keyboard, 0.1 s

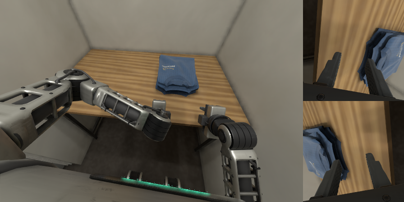R 228 402 237, 8 70 70, -8 71 -70, 42. L 33 402 261, 9 71 70, 9 -71 70, 42. Base. Head 8 52. Camera 528, 0 79 61, 100 0 0

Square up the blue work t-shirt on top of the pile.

esc
